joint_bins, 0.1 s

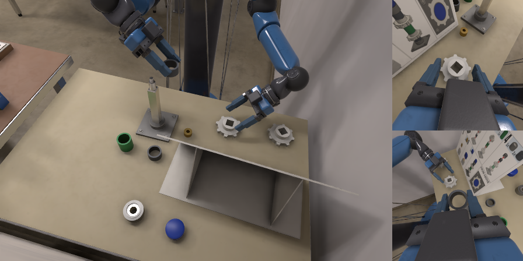R joints 7 -14 135 48 -99 -57, 381 -86 253, 29 71 -64, 93 -38 0, 44. L joints 16 -12 98 50 -86 -91, 398 130 62, 24 -73 -64, -95 -31 0, 77. Torso joints 743. Base. Camera 886 -16 689, -56 2 -83, -5 100 6

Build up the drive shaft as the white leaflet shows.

136 135 124 132 120 125 93 128 128 128 128 128 128 209 128 128 128 128
